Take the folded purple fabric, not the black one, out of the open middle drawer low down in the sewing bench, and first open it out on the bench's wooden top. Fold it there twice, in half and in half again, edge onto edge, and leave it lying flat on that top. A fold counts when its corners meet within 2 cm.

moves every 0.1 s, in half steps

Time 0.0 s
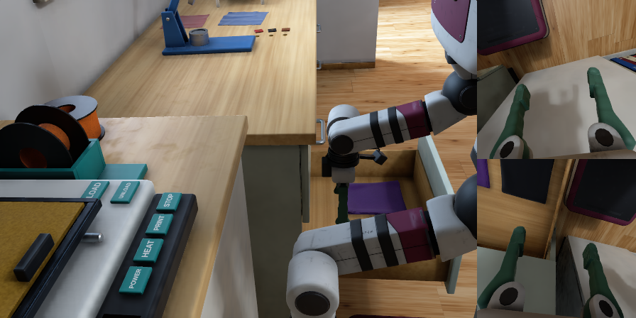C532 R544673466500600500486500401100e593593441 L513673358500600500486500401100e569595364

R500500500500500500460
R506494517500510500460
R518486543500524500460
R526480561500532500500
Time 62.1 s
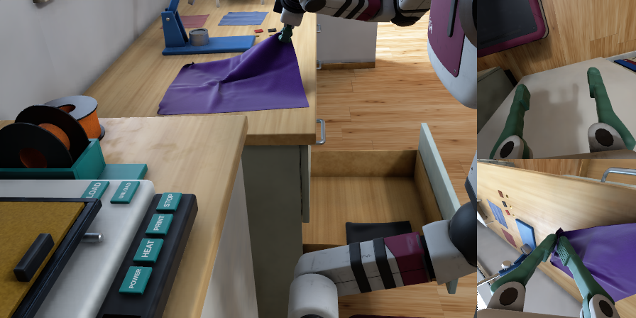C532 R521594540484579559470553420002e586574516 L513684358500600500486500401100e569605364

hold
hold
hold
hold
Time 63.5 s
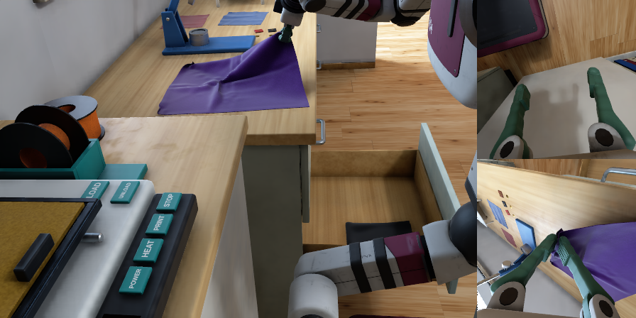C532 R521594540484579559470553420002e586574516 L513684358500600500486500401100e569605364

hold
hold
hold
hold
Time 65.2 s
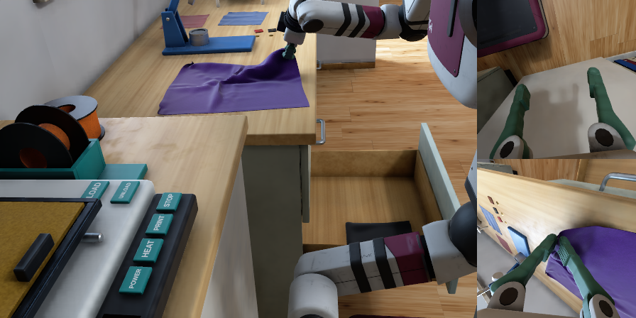C532 R523608544485580558470552420002e589581510 L513684358500600500486500401100e569605364

R507540492499498503500
R505534482499496503500
R501528479499496503500
R500516487
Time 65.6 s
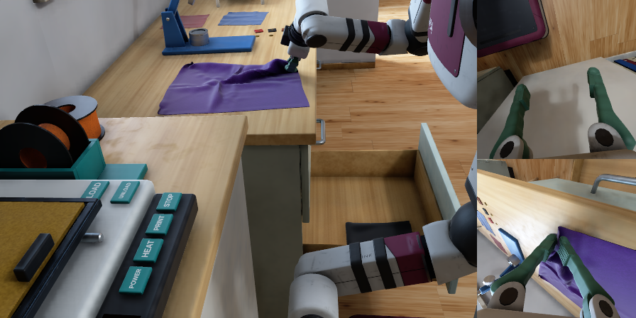C532 R524615540482580557471551419002e592588503 L513684358500600500486500401100e569605364

hold
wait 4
R500500500500500500532
hold
hold
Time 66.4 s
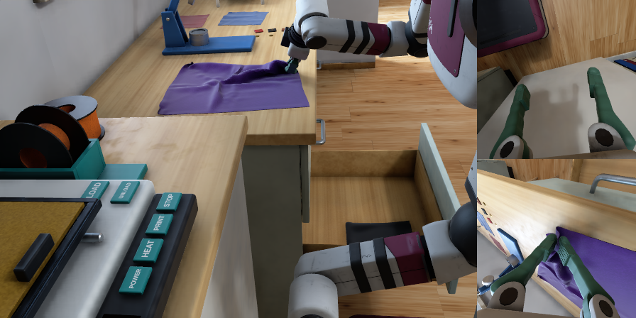C532 R524615540482580557471551419002e592588503 L513684358500600500486500401100e569605364

hold
hold
hold
hold
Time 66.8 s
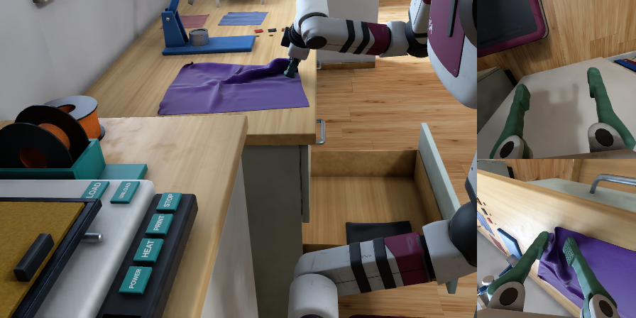C532 R524615540482580557471551419030e592588503 L513684358500600500486500401100e569605364

hold
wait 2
R500502500
R499488503498498501500
R500464504495492503500
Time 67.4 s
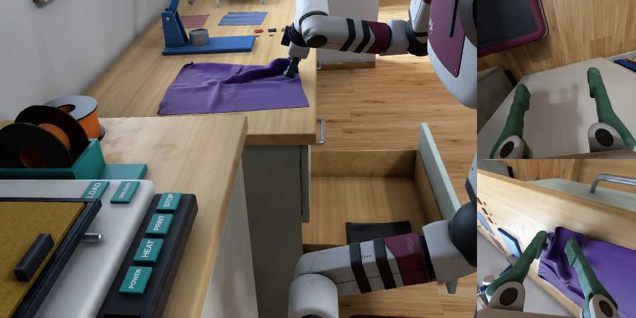C532 R524614540482581556471550419034e592587504 L513684358500600500486500401100e569605364

R499462507488492499500
R501480511481494493500
R501494513475496489500
R501498513473496488500
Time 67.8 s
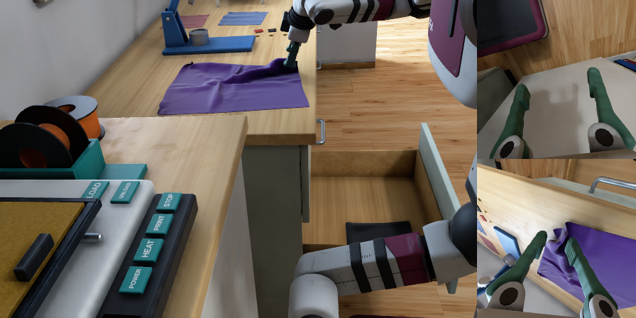C532 R524609543482588545477541411034e595569518 L513684358500600500486500401100e569605364

R501498513473496488500
R501496511471496489500
R501496511470496492500
R501496511469496495500
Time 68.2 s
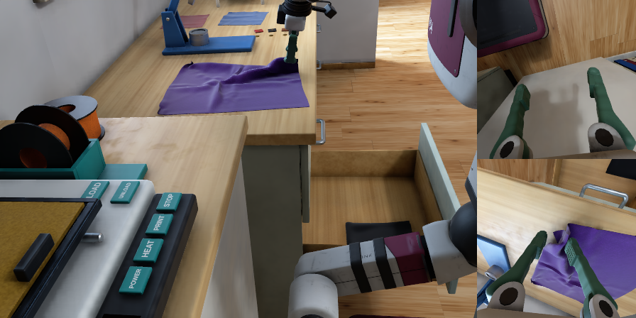C532 R524608545489596524482522404034e592552525 L513684358500600500486500401100e569605364

R501496511467496495500
R500496513468494497500
R500496509478496499500
R501498502491498500500
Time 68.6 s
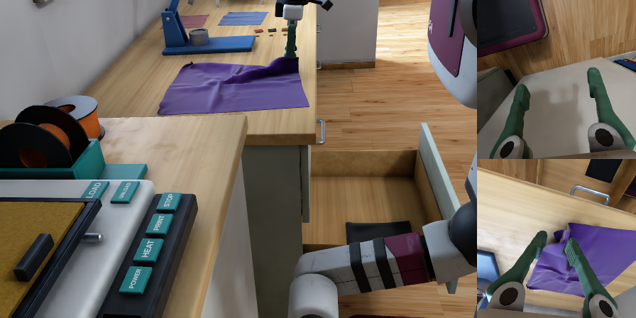C532 R524607548490599502486501401034e589546527 L513684358500600500486500401100e569605364

hold
hold
R500500500
R498502501
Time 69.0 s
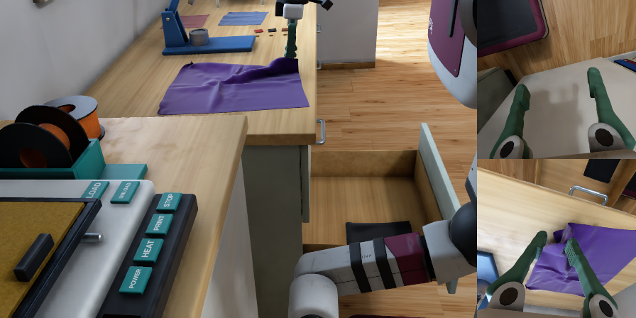C532 R524607548490599502486500401034e589546527 L513684358500600500486500401100e569605364

R493518503499502498500
R486534504498506496500
R485542505498508496500
R486540504500506496500
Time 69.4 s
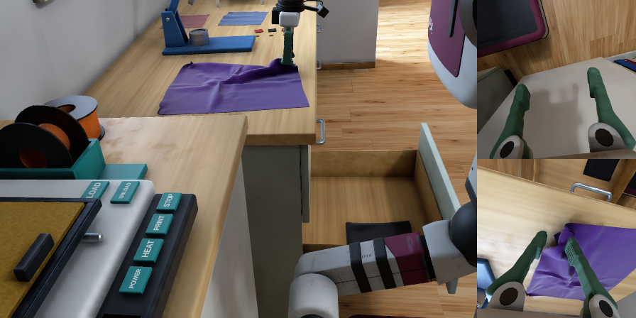C532 R522612549491600501483499401034e584557524 L513684358500600500486500401100e569605364

R494532501500504496500
R499524498500502496500
R502512499501500497500
R500504500
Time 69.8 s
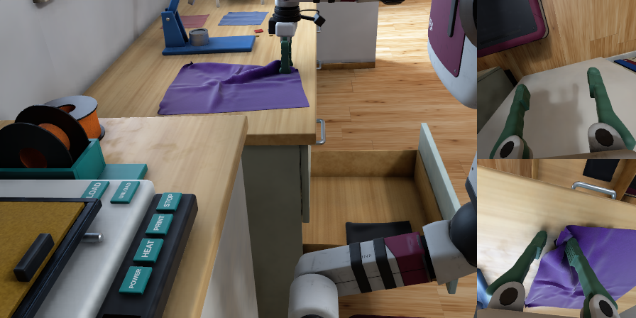C532 R521618549495600500481499402034e580564522 L513684358500600500486500401100e569605364

hold
hold
R500504500500500500466
hold
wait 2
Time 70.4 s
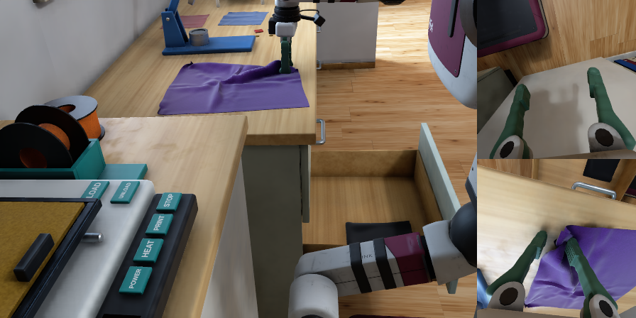C532 R521618549495600501481500402034e580564522 L513684358500600500486500401100e569605364

hold
R501504502
hold
hold
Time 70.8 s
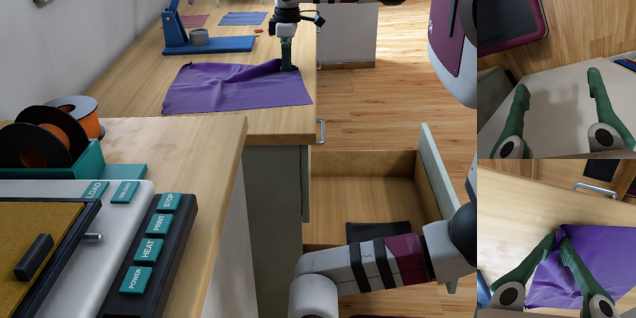C532 R521619549495600501481500402003e580564522 L513684358500600500486500401100e569605364

hold
hold
hold
hold
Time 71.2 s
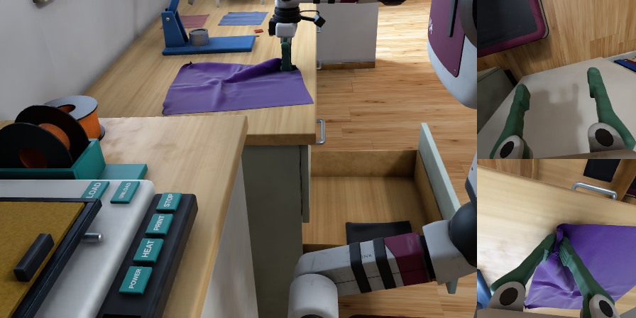C532 R521619549495600501481500402002e580564522 L513684358500600500486500401100e569605364

hold
R500502500
hold
hold
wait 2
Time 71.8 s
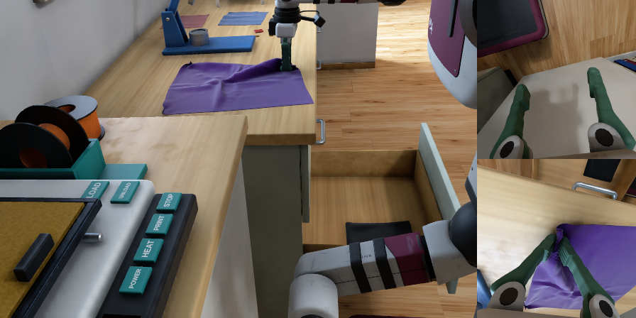C532 R521619549495600501481500402002e580564522 L513684358500600500486500401100e569605364

R508482512499498498500
R517464523500498496500
R524460528501498493500
R528466531501498493500
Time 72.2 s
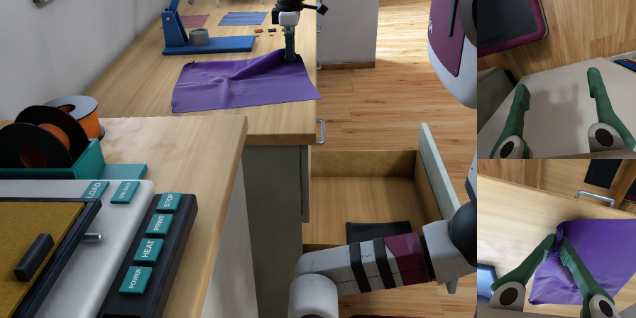C532 R525612554498600501483501402002e581558524 L513684358500600500486500401100e569605364

R530484537500502496500
R529506539501504497500
R528524537503504501500
R523532531502504504500
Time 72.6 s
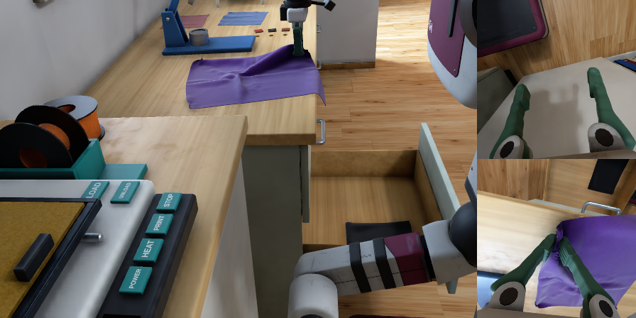C532 R532614562499600501480501402002e583555525 L513684358500600500486500401100e569605364

R515522517
hold
hold
hold
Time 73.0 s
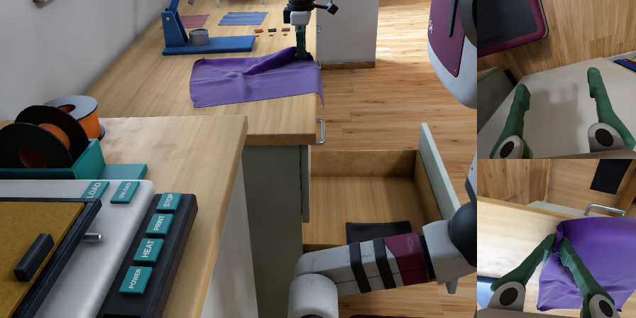C532 R533616563498600502480501402002e583556525 L513684358500600500486500401100e569605364

hold
hold
R500500500500500500531
hold
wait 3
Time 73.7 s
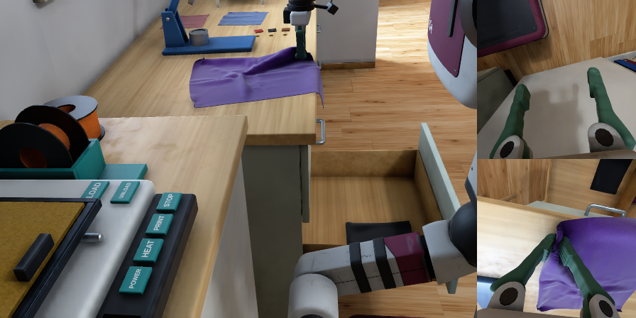C532 R533616563498600502480501402006e583556525 L513684358500600500486500401100e569605364

hold
hold
hold
hold
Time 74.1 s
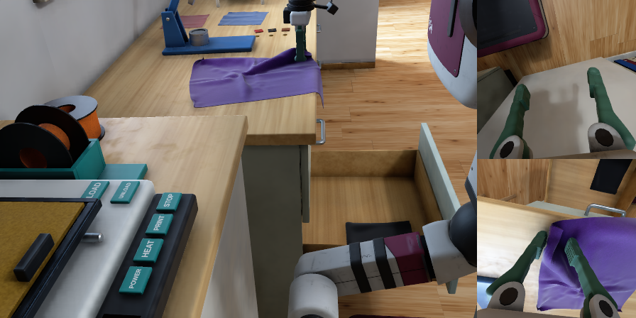C532 R533616563498600502480501402033e583556525 L513684358500600500486500401100e569605364

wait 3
R499498498
R499482498499500498500
R500464500497498497500
R494454505497492499500
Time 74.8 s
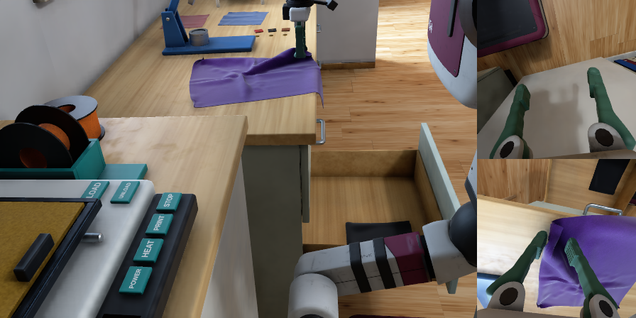C532 R533612563499600501480500402033e583554526 L513684358500600500486500401100e569605364

R487454510499488498500
R491470509499490498500
R496490502
hold
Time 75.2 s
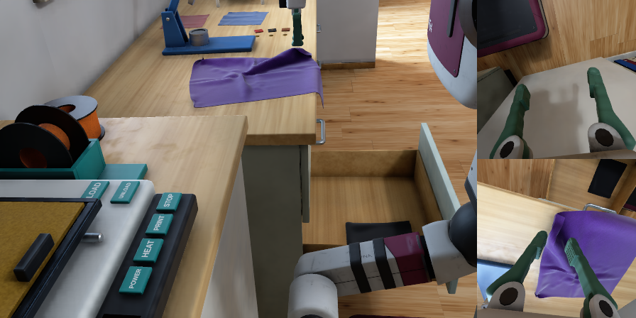C532 R531606565500600500486500401033e580551526 L513684358500600500486500401100e569605364

hold
R468496469500496504516
R436494437501490506500
R425492424502488508500
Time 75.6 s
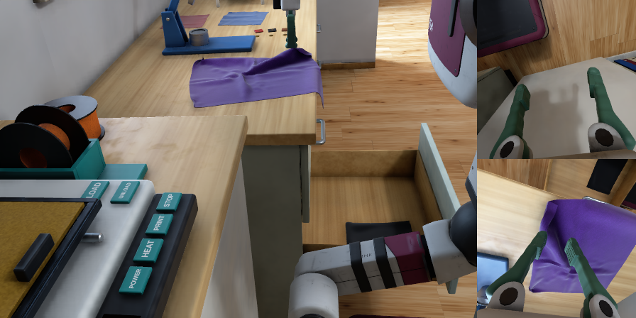C532 R524605558498600500490500400033e579553526 L513684359500600500486500401100e569605364

R425492424501488511500
R426494426500488513500
R424496427500488515500
R426504426500490515500
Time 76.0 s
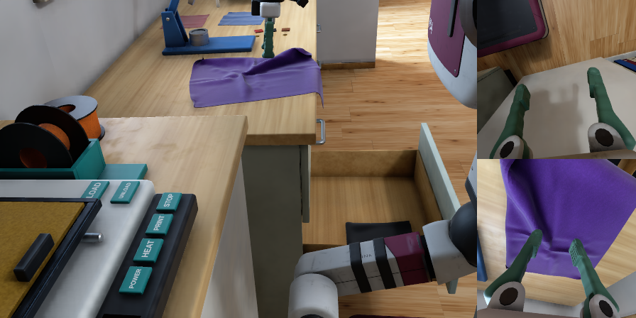C532 R507604542488599501499501400049e572561522 L513684358500600500486500401100e569605364

R426514426499492516500
R426518426497492517500
R426518426497490517500
R426516426499490516500
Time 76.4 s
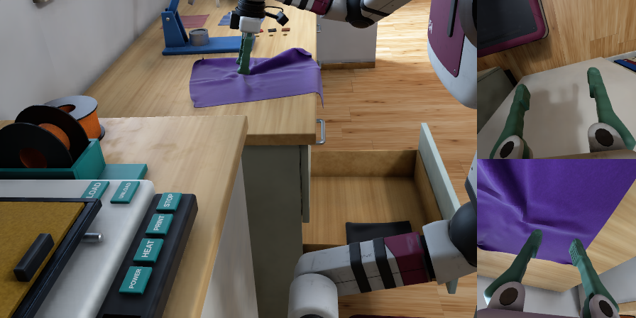C532 R493607528478598499505500400049e561574513 L513684358500600500486500401100e569605364

R432516430500492513500
R458510458
R487504486499498503500
R500500500
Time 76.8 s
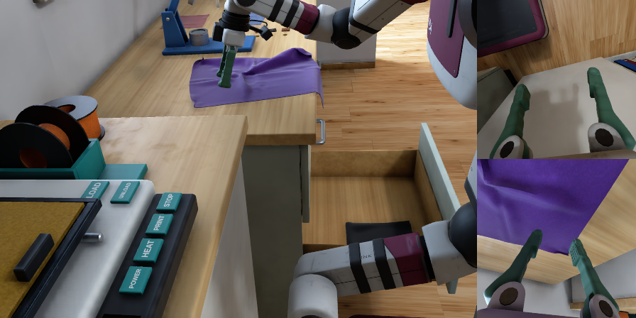C532 R481609516471596497510500400049e553581505 L513684358500600500486500401100e569605364

hold
R500504500
R496524495
R491542491498502501500
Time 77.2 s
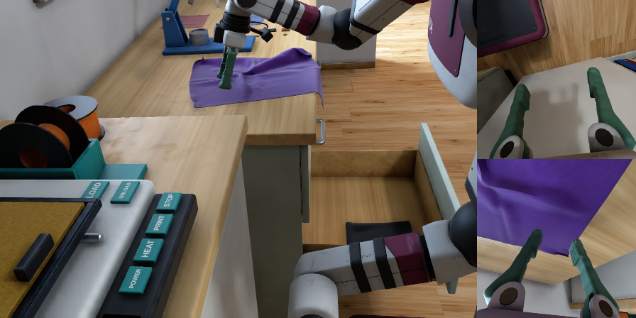C532 R481612516471596497510500401049e553582504 L513684358500600500486500401100e569605364

R493540494499502498500
R497528499
R497514499504500498500
R496504495505502497500
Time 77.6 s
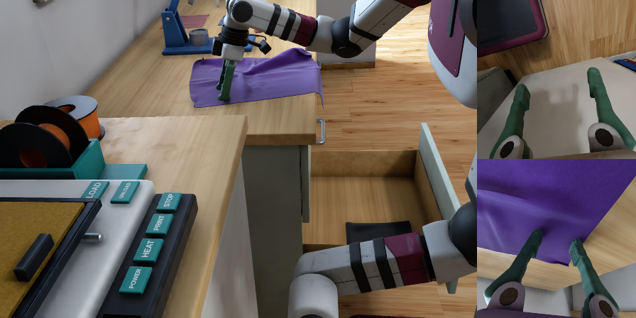C532 R480618515471596497509500400049e551584500 L513684358500600500486500401100e569605364

R482504489502504499500
R469506481499506503500
R463504477499506503500
R463504477499508503500
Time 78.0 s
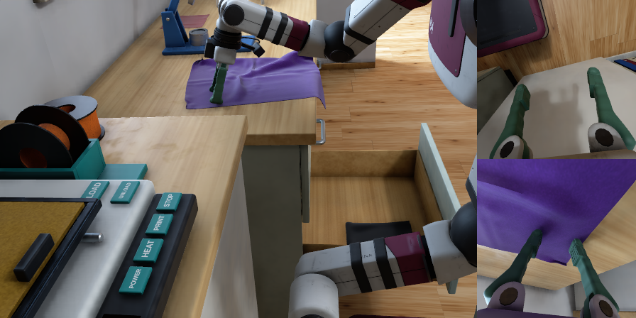C532 R474618512471596499506500400049e546585495 L513684358500600500486500401100e569605364

R461504478499510503500
R463504477501510502500
R466504474500510500500
R469504470500510500500
